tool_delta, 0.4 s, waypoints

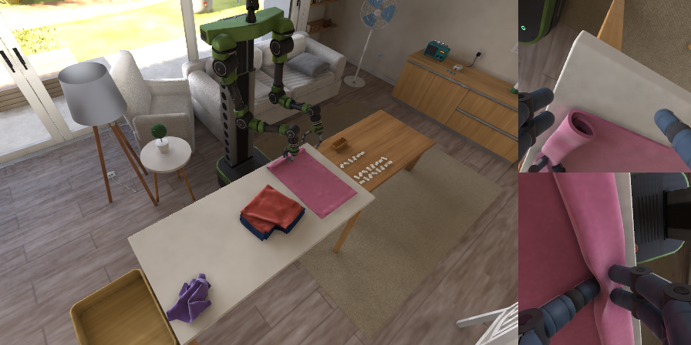R 262 1335 1338, -20 94 28, -53 -34 77, 7, tips 0 -13 145, 12 12 146, -12 12 146. L 439 1318 1469, -25 93 -28, 88 9 -48, 89, tips 0 54 146, 12 -53 147, -12 -53 147. Base. Camera 2140, 4 75 66, 100 -5 0

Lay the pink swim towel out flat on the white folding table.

R499490493484500500501t500500500i500500500 L500500500500500500501t500500500i500500500m500500500 B500500500
